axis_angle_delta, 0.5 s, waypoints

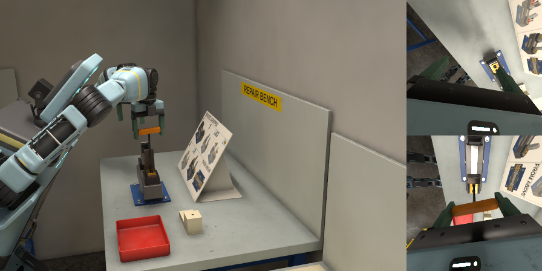R 472 93 1135, 0 1 -100, 91 42 0, 89. L 382 372 1126, 1 0 -100, 82 -57 0, 110. Base. Camera 560 -1385 1546, 7 96 -28, 100 -8 -2

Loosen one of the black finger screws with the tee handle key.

right position: 0.0 0.1 0.0; rotation: 0.00 0.00 1.00 24.6; gripper: 7.9
left position: 0.0 0.1 0.0; rotation: -0.89 0.46 -0.03 0.5
base: 0.0 0.0 0.0
